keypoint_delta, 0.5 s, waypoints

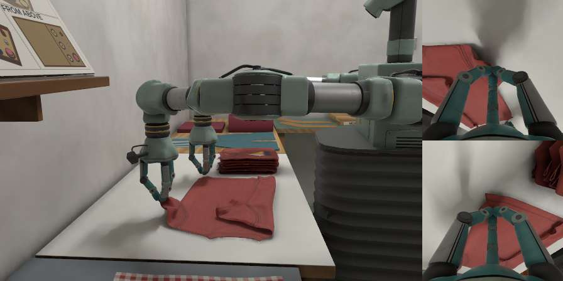R -30 327 1150, 0 100 0, 96 0 -29, 0, tips 0 -7 147, 7 4 147, -7 4 147. L -131 306 858, 1 100 0, -100 1 4, 2, tips 0 8 148, 8 -5 147, -8 -4 146. Base. Camera 368, 0 20 98, 100 2 0

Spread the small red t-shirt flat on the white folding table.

R497501503466499521535499480t500479500i517510500m483511499 L500500500474500501526500499t500475484i471517477m529516477 B500500500
